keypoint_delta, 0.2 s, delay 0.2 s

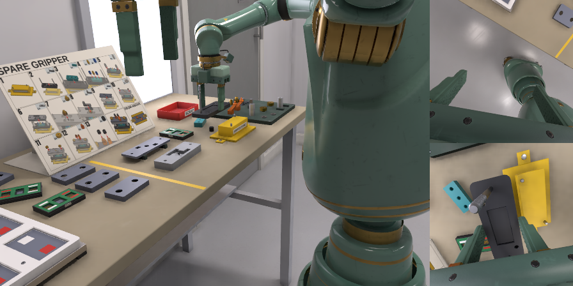R -24 324 1187, 0 100 0, 86 0 -50, 56. L -84 78 532, 0 100 0, 26 0 97, 110. Base. Camera 400, -1 35 94, 100 4 0

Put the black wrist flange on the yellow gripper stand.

R522491494508499496493499505 L500500500 B500500500
